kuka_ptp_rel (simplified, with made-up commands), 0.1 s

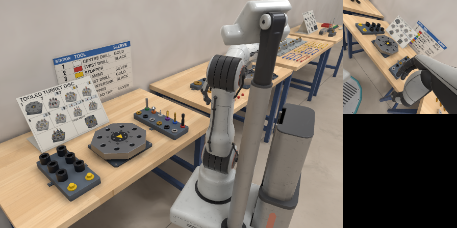R joints 90 -15 116 5 101 -131, 185 -324 270, -2 0 -100, 100 7 -2, 55, tips 21 28 177, 34 104 178, 9 104 178, -14 57 93, -30 55 85. Torso joints 449. Base. Camera -131 803 855, 39 -78 -50, -89 -45 1

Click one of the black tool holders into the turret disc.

PTP_REL {A1 -3.89, A2 -1.27, A3 1.56, A4 1.59, A5 -3.15, A6 4.03}
GRIP(54.1)
